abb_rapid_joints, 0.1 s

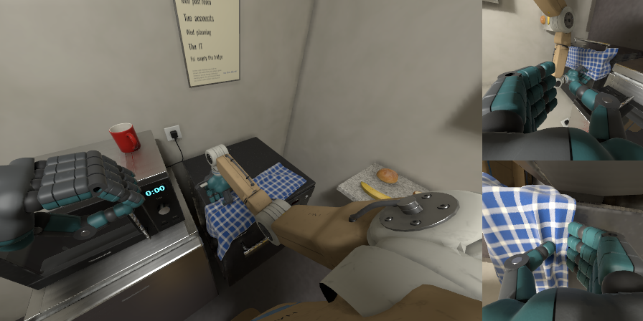R joints 34 9 71 10 -103 1, 583 -235 28, 0 0 -100, 99 10 0, 23, tips 0 -28 180, 43 20 183, 14 20 183, -14 20 183, -43 20 183. L joints 32 33 132 93 -91 -12, 391 50 425, 8 -85 -51, -10 51 -86, 26, tips 0 27 180, 43 -24 183, 14 -24 183, -14 -24 183, -43 -24 183. Torso joints 630. Head -31 39. Camera 92 -44 690, 66 -41 -63, -52 -85 0
T_ROB_R: MoveAbsJ [34.1,8.6,70.9,10.3,-102.9,1.4], vmax, fine, tool0;
T_ROB_R: g_MoveTo 23.1;
T_ROB_R: Set_thumb [0.0,-28.5,179.8];
T_ROB_R: Set_index [42.7,20.4,183.2];
T_ROB_R: Set_middle [14.2,20.4,183.2];
T_ROB_R: Set_ring [-14.2,20.4,183.2];
T_ROB_R: Set_little [-42.7,20.4,183.2];
T_ROB_L: MoveAbsJ [32.0,33.3,131.9,93.4,-91.2,-12.0], vmax, fine, tool0;
T_ROB_L: g_MoveTo 26.0;
T_ROB_L: Set_thumb [0.0,27.5,180.2];
T_ROB_L: Set_index [42.7,-24.3,183.3];
T_ROB_L: Set_middle [14.2,-24.3,183.3];
T_ROB_L: Set_ring [-14.2,-24.3,183.3];
T_ROB_L: Set_little [-42.7,-24.3,183.3];
Set_torso [630.3];
Set_head [-31.5,39.0];

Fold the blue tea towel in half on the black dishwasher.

T_ROB_R: MoveAbsJ [33.6,8.5,71.1,10.2,-102.1,1.3], vmax, fine, tool0;
T_ROB_R: g_MoveTo 16.0;
T_ROB_R: Set_thumb [0.0,-24.5,179.8];
T_ROB_R: Set_index [42.7,16.4,183.2];
T_ROB_R: Set_middle [14.2,16.4,183.2];
T_ROB_R: Set_ring [-14.2,16.4,183.2];
T_ROB_R: Set_little [-42.7,16.4,183.2];
T_ROB_L: MoveAbsJ [32.1,33.3,131.9,93.4,-91.2,-12.0], vmax, fine, tool0;
T_ROB_L: g_MoveTo 26.4;
T_ROB_L: Set_thumb [0.0,27.5,180.3];
T_ROB_L: Set_middle [14.2,-24.8,183.3];
T_ROB_L: Set_ring [-14.2,-24.8,183.3];
Set_head [-31.4,39.0];
